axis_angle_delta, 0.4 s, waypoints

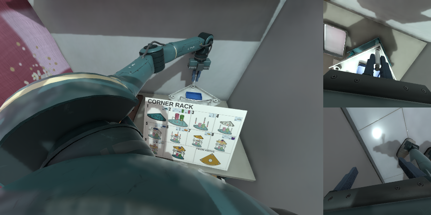R 32 -377 443, 1 -3 -100, -53 85 -3, 110. L 607 401 1024, 0 0 -100, 76 -65 0, 15. Base. Head 52 46. Camera 79 63 1385, 43 55 -72, 78 -62 0

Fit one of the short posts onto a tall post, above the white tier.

left position: 0.0 0.0 -0.5; gripper: 0.0
base: 0.0 0.0 0.0
